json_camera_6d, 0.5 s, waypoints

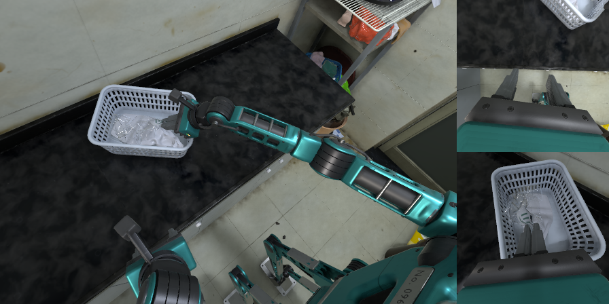R -185 -84 712, -79 7 60, 15 -94 31, 5. L -141 186 469, -35 5 94, 85 -40 34, 58. Camera 756, 15 -43 -89
{"right": {"position": [-0.185, -0.084, 0.712], "rotation": [-0.589, -0.338, -0.734, 0.151, -0.938, 0.311], "gripper": 0.005}, "left": {"position": [-0.141, 0.186, 0.469], "rotation": [-0.393, -0.915, -0.094, 0.851, -0.400, 0.340], "gripper": 0.058}}

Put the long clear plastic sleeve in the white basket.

{"right": {"position": [-0.180, -0.076, 0.747], "rotation": [-0.564, -0.400, -0.722, 0.164, -0.912, 0.377], "gripper": 0.000}, "left": {"position": [-0.141, 0.186, 0.469], "rotation": [-0.393, -0.915, -0.094, 0.851, -0.400, 0.339], "gripper": 0.058}}
